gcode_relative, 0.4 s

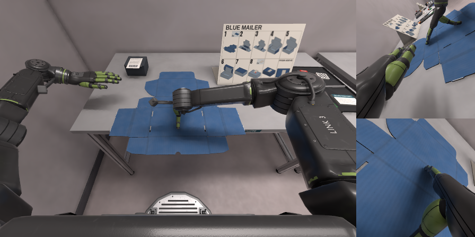R 504 3 814, -3 0 -100, 100 1 -3, 96, tips 14 -37 106, 27 143 97, 8 154 102, -17 145 97, -39 124 84. L 569 350 895, 10 -38 -92, -23 89 -39, 29, tips 55 -104 74, 26 -143 97, 5 -153 102, -18 -145 97, -40 -123 85. Base. Head 0 52. Camera 98 2 1309, 61 0 -79, 0 -100 0

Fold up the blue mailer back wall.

T1 G91 G1 X-4.2 Y-0.1 Z0.6
T1 M100 (middle) 0.4 10.6 -14.6
T2 G91 G1 X0.0 Y0.0 Z0.0 A0.0 B0.0 C0.0 S29.5
